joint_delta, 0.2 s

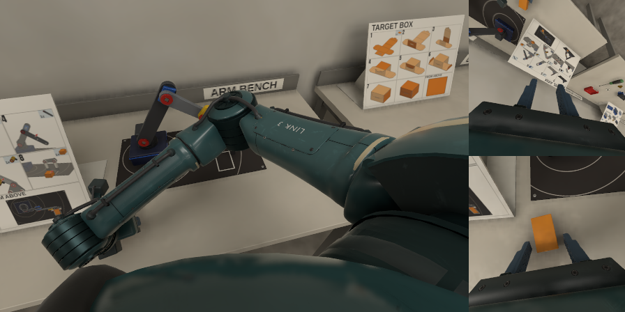R joints 74 -1 -105 94 44 -88 -67, 422 71 28, 50 -8 -86, -16 -99 0, 64. L joints 108 62 -54 114 94 -111 -124, 410 289 465, 56 -5 -82, -6 99 -10, 39. Torso joints 414. Base. Head -32 48. Camera 96 -42 520, 57 -35 -74, -53 -85 0

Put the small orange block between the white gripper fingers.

R496499496494495505500500 B500500500 E501500
